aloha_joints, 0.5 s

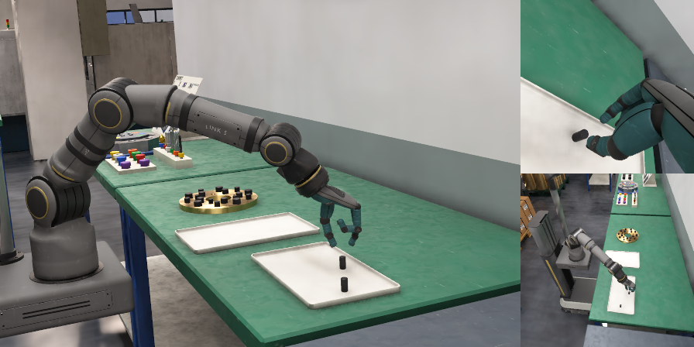R joints 56 38 21 75 3 35 -26, 520 -349 59, 0 0 -100, 94 -33 0, 11, tips 13 22 105, 13 56 106, 5 36 62. Torso joints 476. Base. Camera -62 -1412 441, 37 91 -20, 92 -38 -5
[0.983, 0.656, 0.366, 1.313, 0.045, 0.605, -0.453, 0.14, 0.013, 0.022, 0.105, 0.013, 0.056, 0.106, 0.005, 0.036, 0.062, 0.476, 0.000, 0.000, 0.000]

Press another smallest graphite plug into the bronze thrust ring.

[0.981, 0.660, 0.366, 1.337, 0.045, 0.577, -0.455, 0.15, 0.013, 0.023, 0.105, 0.013, 0.056, 0.105, 0.005, 0.036, 0.062, 0.476, 0.000, 0.000, 0.000]
